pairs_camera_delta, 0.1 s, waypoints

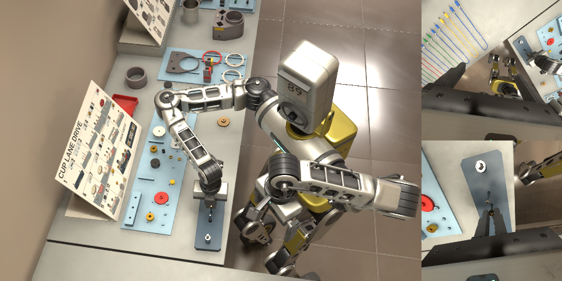R 1 219 1575, 1 59 81, 100 7 -7, 12. L 151 185 1109, 1 59 81, -52 -69 50, 110. Base. Camera 1482, -1 -59 -81

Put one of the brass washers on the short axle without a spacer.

R: position x=+0 y=+3 z=+4 rotation rx=-0.1 ry=+0.0 rz=+0.0 grip=-12 | L: position x=-1 y=+0 z=+1 | base forward=+0 left=+0 turn_left=+0.0
